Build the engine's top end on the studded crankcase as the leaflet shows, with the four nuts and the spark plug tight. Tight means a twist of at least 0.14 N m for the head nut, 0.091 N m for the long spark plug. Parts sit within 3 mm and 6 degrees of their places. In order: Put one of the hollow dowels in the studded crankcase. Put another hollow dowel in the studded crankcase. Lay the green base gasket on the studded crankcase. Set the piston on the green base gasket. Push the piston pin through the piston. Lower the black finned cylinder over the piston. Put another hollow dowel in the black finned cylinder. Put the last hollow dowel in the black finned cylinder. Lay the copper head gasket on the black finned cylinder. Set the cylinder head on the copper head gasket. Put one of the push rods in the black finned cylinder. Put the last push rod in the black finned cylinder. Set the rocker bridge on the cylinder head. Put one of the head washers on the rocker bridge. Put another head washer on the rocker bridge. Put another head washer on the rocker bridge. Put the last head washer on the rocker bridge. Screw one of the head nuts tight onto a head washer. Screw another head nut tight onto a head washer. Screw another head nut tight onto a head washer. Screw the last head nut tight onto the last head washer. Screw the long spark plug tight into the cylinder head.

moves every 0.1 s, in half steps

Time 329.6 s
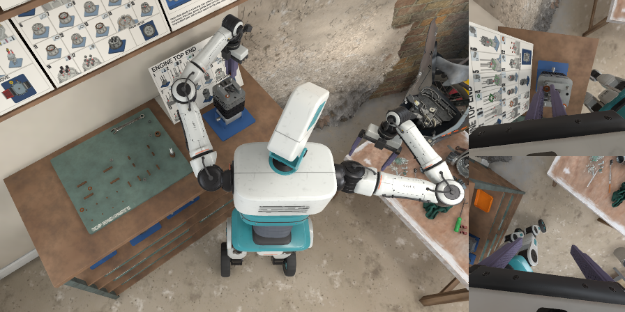C563 R645826407490598481588500453128e685773352 L505799494501600500577499437016e464751435

L500518502
hold
L500504500
hold
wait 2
L499504498
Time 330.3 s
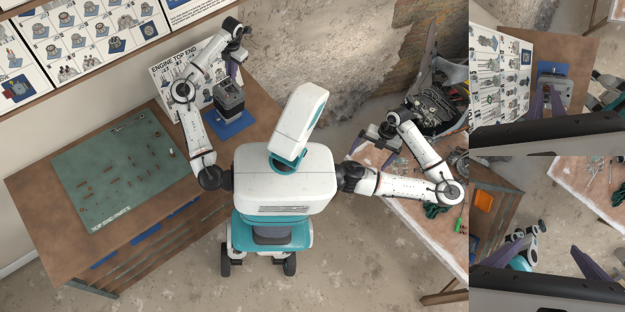C563 R645826407490598481588500453128e685773352 L505801495501600500577499437016e463752435

L497508495
L497510497
L498508500
L500506500
L498506500
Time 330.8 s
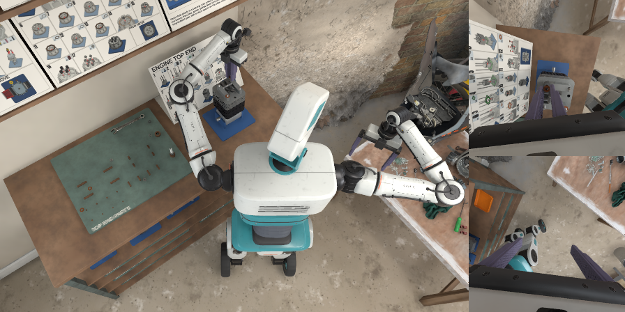C563 R645826407490598481588500453128e685773352 L504803494501600500577499437016e462753435

L498504500
L500504500
hold
L500504500
L500506500
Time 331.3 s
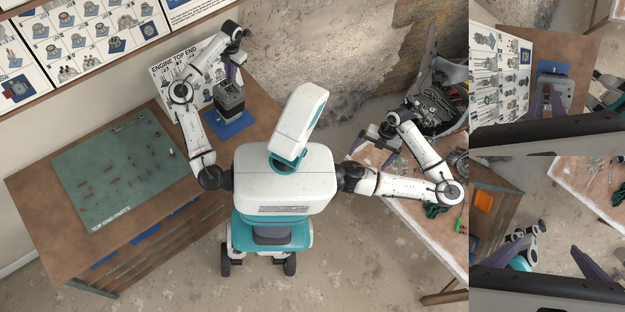C563 R645826407490598481588500453128e685773352 L504804494501600500577499437016e461753435

L500508502
L500510502
L500510500
L500510500
L500510500
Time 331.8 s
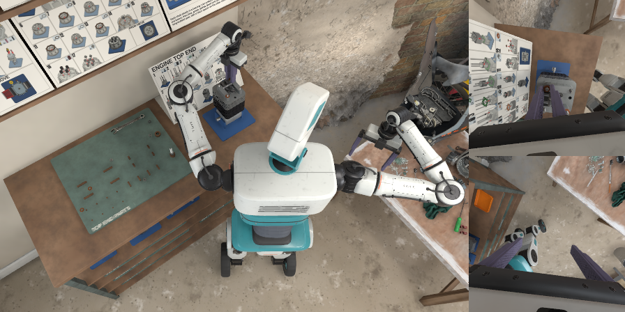C563 R645826407490598481588500453128e685773352 L504806494501600500577499437016e461755435

L498508500
hold
L500500500
hold
hold
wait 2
